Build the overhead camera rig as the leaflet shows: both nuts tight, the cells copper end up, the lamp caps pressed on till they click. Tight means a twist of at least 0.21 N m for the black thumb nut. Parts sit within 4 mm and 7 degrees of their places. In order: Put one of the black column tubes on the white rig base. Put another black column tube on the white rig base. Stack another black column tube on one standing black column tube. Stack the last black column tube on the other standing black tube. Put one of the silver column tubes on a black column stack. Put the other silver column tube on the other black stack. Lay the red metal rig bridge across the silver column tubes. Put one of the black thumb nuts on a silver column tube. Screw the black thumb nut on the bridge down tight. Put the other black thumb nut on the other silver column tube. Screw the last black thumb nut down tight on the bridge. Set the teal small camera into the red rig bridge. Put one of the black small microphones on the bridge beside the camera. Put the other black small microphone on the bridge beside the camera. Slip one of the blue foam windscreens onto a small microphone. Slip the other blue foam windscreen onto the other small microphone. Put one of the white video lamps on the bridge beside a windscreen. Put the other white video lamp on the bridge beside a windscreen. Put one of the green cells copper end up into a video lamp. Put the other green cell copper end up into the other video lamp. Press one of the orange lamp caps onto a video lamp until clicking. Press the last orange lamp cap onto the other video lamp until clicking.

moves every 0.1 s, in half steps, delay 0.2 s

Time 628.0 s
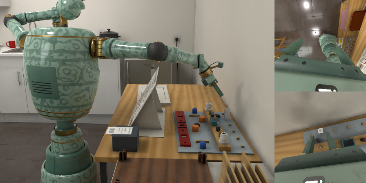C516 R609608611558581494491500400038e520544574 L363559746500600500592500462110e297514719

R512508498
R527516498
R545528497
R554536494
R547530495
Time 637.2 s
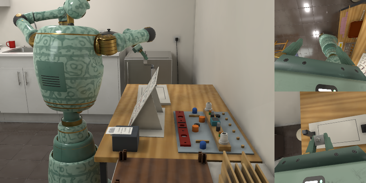C516 R517587768558581501502500400024e516536703 L365559780500600500592500462110e299514753

B521508500
B519507500
B517506500
B514505500
B511504500
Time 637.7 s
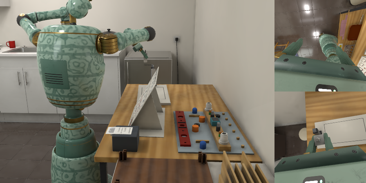C516 R518587781558581501502499400024e517536715 L366559792500600500592500462110e300514766

B509503500
B506502500
hold
hold
hold
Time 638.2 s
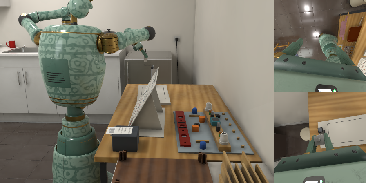C516 R518587787558581501502499400024e517536721 L366559798500600500592500462110e300514772

hold
hold
R517504500
R537508500
R554514500501502498500
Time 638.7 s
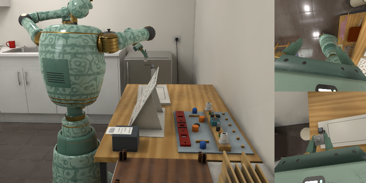C516 R518587787558581501502499400024e517536721 L366559798500600500592500462110e300514772

R559518503
R544518503
R523520501
R509512499
hold
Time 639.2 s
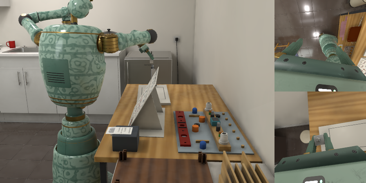C516 R531592787559581500501499400024e520542718 L367559798500600500592500462110e300514772

hold
hold
R498502499500498500500
R498506499502494501500
R498510499
R500510500500498500500
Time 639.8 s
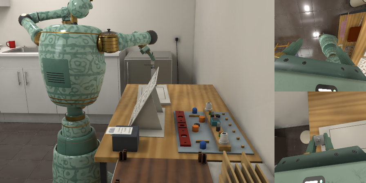C516 R531593787559581501502499400024e520542718 L366559798500600500592500462110e300514772

R500510500
R498510499
R499510497
R501510498
R501510498
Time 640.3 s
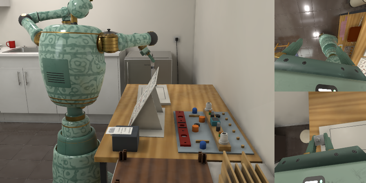C516 R531596787559581502504500400024e521544718 L366559798500600500592500462110e300514772

R500510500
R498508499
hold
hold
hold
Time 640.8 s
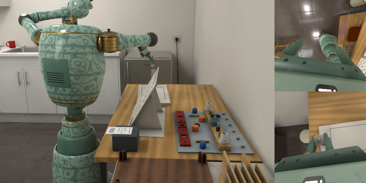C516 R531599787559581502504500400024e521545718 L366559798500600500592500462110e300514772

R500502500
R500500500500500500514
R500500500502500501510
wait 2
R501496498
R501482498
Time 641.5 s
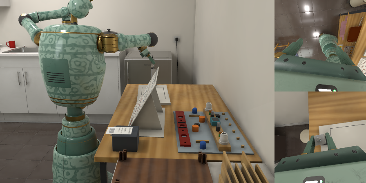C516 R531599787559581503504500400034e521546717 L366559798500600500592500462110e300514772

R501464498
R499440497
R499422497
R505422498
R516438493501506503508
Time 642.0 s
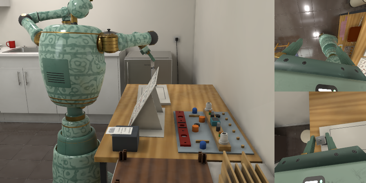C516 R531592787559581503504500400034e521542717 L366559798500600500592500462110e300514772

R541480484503516508500
R567522473508528512507
R582546469509532515500
R583548467509532515508
R573540463510532513500
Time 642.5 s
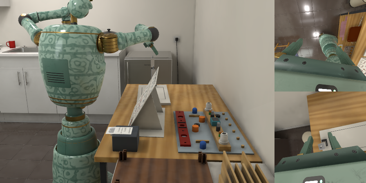C516 R540582784555584499493503400049e523537714 L366559798500600500592500462110e300514772

R561532456512534513505
R549520449511532515500
R537508442511532515500
R521498433509532515500
R509486424509532515500
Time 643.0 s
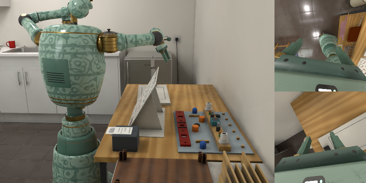C516 R559592771540591492460510409062e530543702 L366559798500600500592500462110e300514772

R496474414509534515500
R485464410509534515500
R479460407508532516500
R478460407508532516500
R478460407508532516500
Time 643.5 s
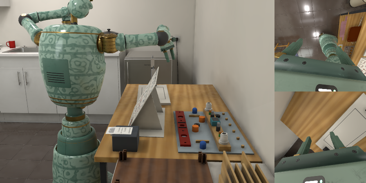C516 R560588752527596491435511425062e535540686 L366559798500600500592500462110e300514772

R478458405507532516500
R478458405507534516500
R477458409508532516500
R479460414508530516500
R481462419507528514500
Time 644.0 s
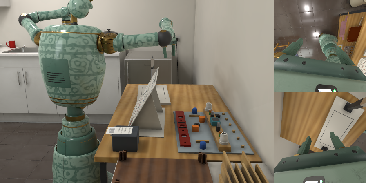C516 R553576725510599495413507452062e535539656 L366559798500600500592500462110e300514772

R484472438504522510500
R489480457501516507500
R496490479
R499496493499502502500
hold
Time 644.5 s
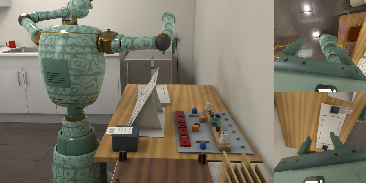C516 R550568709500600501404501471062e532542644 L366559798500600500592500462110e300514772

hold
hold
B493497495
B482493486
B470489477
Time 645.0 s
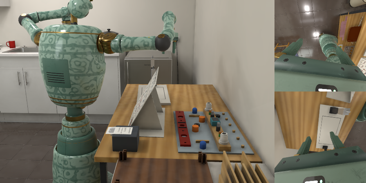C516 R550568708500600500404500471062e532542644 L367559798500600500592500462110e300514772

R500498489 B461485471
B456483468
B457484469
B462486472
B471489478
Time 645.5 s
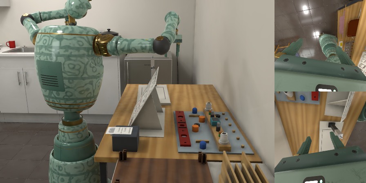C516 R551568673500600500402500480062e528542615 L377558780500600500588500453110e308514762

B483493487
B492496494
B489494492
B480488485
B471483477
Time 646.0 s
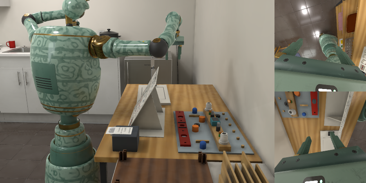C516 R550568652500600500401500486062e523542590 L383559770500600500585500448110e313514753

B465480472
B463479471
B464479472
B468482475
B475486480
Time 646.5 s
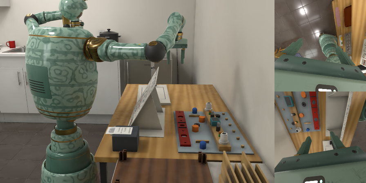C516 R548568618500600500400500495062e517542564 L393558750500600500580500440110e321514742

B485491488
hold
hold
hold
hold
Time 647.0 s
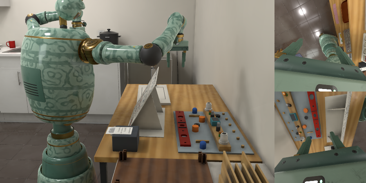C516 R546568601500600501400500500062e511542544 L398559740500600500577500437110e326514734

hold
hold
hold
R502518498
R505540492500502500500
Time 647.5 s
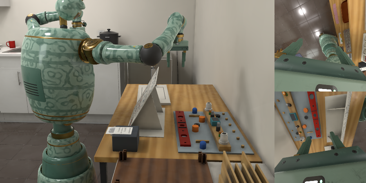C516 R546568601500600500400500500062e511542545 L397559740500600500577500437110e326514734

R507568487
R509590485500504500500
R512606483
R514612481502504500500
R514612481502506498500
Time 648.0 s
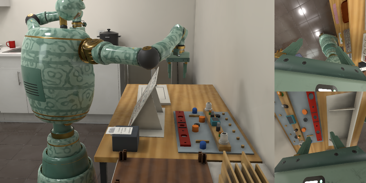C516 R549588598499600500400499502062e508546540 L397559740500600500577500437110e326514734

R514612481500506498500e491516491 Le500500500
R514612481500504498500
R514612481502504498500
R514610481500506500500
R514600483
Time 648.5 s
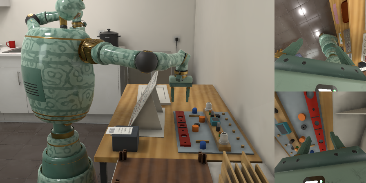C516 R552618593499600500400500506062e507549539 L397559740500600500577500437110e326514734

R509578487500504498500
R505552490
R503526494
hold
hold
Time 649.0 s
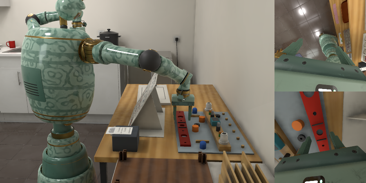C516 R554637589500600499400500509062e510548543 L397559740500600500577500437110e326514734

hold
hold
R500512500
R500524498
R500530498
R500530500
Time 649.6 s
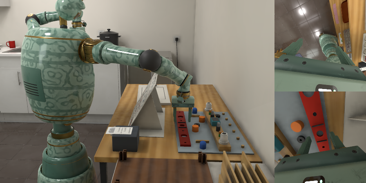C516 R554638589500600499400500509062e511548544 L397559740500600500577500437110e326514734

R500522500
R500514500
R498506500
R498502500
hold
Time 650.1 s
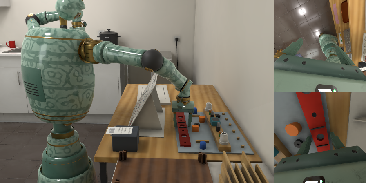C516 R555644589500600499400500509062e513549547 L397559740500600500577500437110e326514734

hold
R500500498500500500460
R500500498500500500460
R500500500500500500460
R500498500500500500490
R500498500500500500490
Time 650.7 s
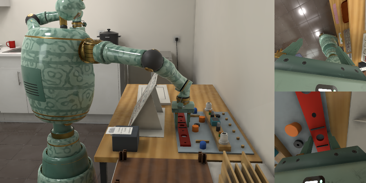C516 R554645589500600499400500509047e513549547 L397559740500600500577500437110e326514734

R500500500500500500490
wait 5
R498482500
R498462500
R500444502
R498430504
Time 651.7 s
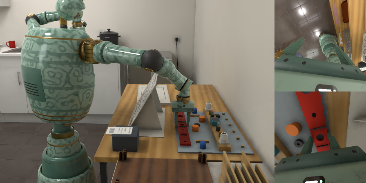C516 R554643589500600499400500509047e513549546 L398559740500600500577500437110e326514734

R493422511
R490418521
R485416529500498500500
R485416531
R485414533
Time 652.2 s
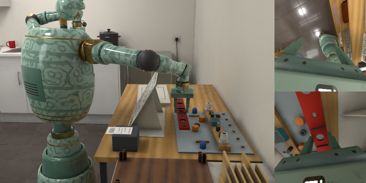C516 R553623592500600499400500509047e508548540 L397559740500600500577500437110e326514734

R485412533
R483414533502498502500
R485414533
R485414533500498500500
R483414533500498500500
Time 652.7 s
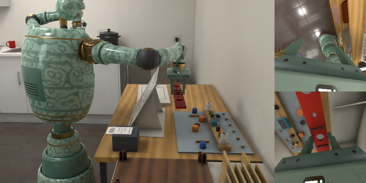C516 R549601601500600500400500508047e508546541 L397559740500600500577500437110e326514734

R479420536
R474426540
R470434543500498500500
R466442547
R459452551
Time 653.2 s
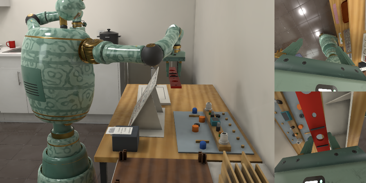C516 R544581610500600500400500508047e513543547 L397559740500600500577500437110e326514734

R455460554
R451470558e517476540
R446476563e518474546
R442484565500498500500e518472548
R440492565
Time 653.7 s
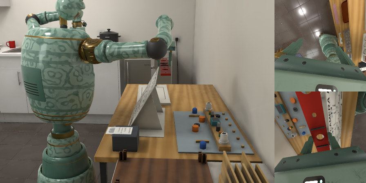C516 R531570627500600500400500507047e519536559 L397559740500600500577500437110e326514734

R440496565
R440502565
R442508565
R442514565
R444520563502498502500
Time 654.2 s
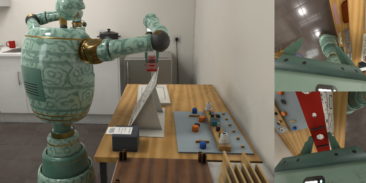C516 R516570645501600500400501507047e523531575 L397559740500600500577500437110e326514734

R446522559
R457520548500498500500
R471516534
R484508517
hold
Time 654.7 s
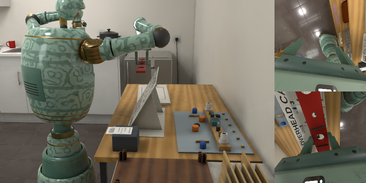C516 R504575658500600500400500506047e525529589 L397559740500600500577500437110e326514734

hold
hold
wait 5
R498498498
B503502500
B508505500
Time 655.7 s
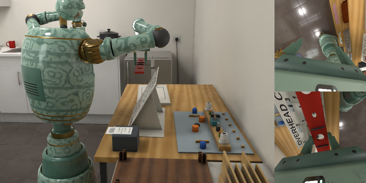C516 R503576659500600500400500505047e525530591 L397559740500600500577500437110e326514734

B512508500
B515510500
B519512499
B522515499
B524516500
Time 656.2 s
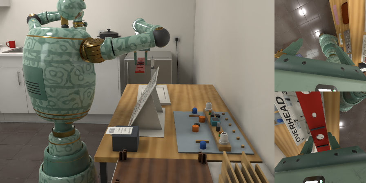C516 R504577666500600500400500505047e526530599 L398559747500600500577500437110e327514742

B525517500
R500496500 B526518500
B527518500
B527518500
B527517500
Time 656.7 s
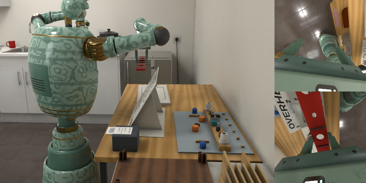C516 R506576682500600500400500506047e528530615 L400559763500600500577500436110e329514759

B525516500
B522515500
B519513499
B517511499
B513508500
